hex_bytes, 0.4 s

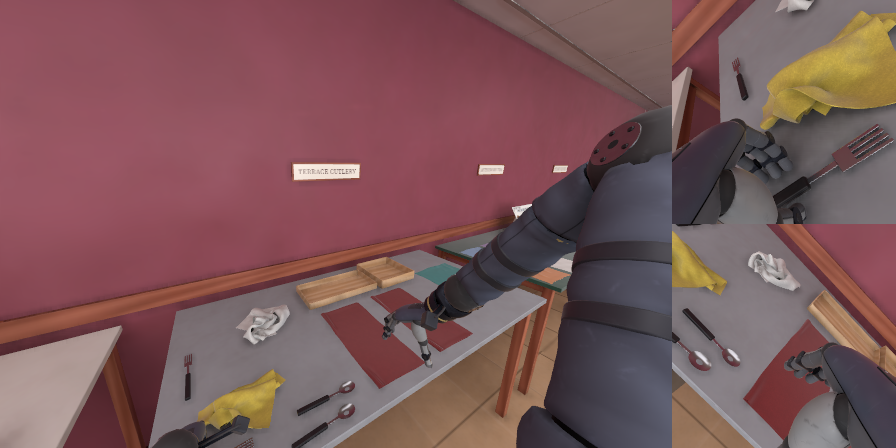R 173 434 463, 0 100 0, -66 0 75, 96, tips 15 -12 123, 21 106 124, 4 106 125, -13 107 122, -28 104 102. L -295 632 341, 0 100 0, 51 0 -86, 34, tips 15 -22 124, 21 -71 125, 4 -72 125, -12 -72 122, -28 -74 109. Base. Head -41 14. Camera 646, 0 25 97, 100 0 0

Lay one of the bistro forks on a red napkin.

8008008008008008000008008008008008008008008008008008008008008008008027FC7EE800800800BBB7FE7D07FF8008317FF8008367F88008458007FF84D802800800800800800
